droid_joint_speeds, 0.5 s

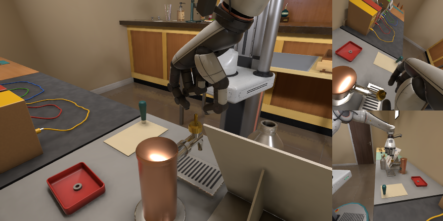R joints -42 40 65 -60 116 94, 580 350 201, 0 14 -99, 2 -99 -14, 24, tips 20 35 154, 24 98 157, 9 62 95, -14 61 83, -31 59 75. Torso joints 530. Base. Camera 887 642 415, -54 -71 -45, -79 61 -2

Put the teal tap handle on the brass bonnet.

[0.00, -0.02, -0.09, -0.09, 0.16, -0.13, 0.81, 0.003, -0.001, 0.000, -0.001, -0.002, 0.000, 0.000, 0.002, 0.011, 0.001, -0.004, 0.014, 0.000, -0.001, 0.008, 0.000, 0.000, 0.000, 0.000]
